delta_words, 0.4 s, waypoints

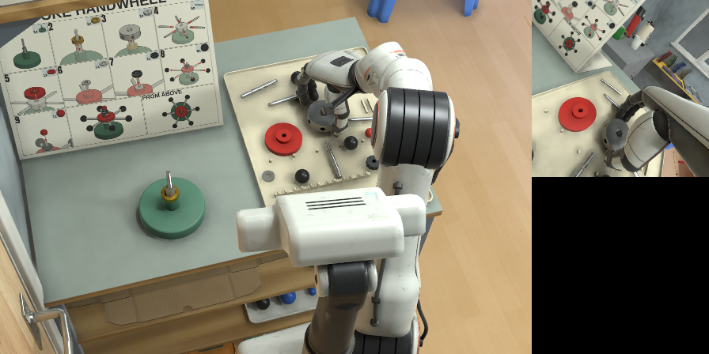R 164 1407 1079, 0 100 0, -53 0 85, 78, tips 22 17 177, 34 116 178, 9 116 178, -14 57 94, -30 56 84. Base. Camera 2333, 3 84 54, 100 -3 0

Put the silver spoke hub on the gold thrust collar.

R right 0 close 13t500505500i500492500m500492500r499500500l500500500 B500500500
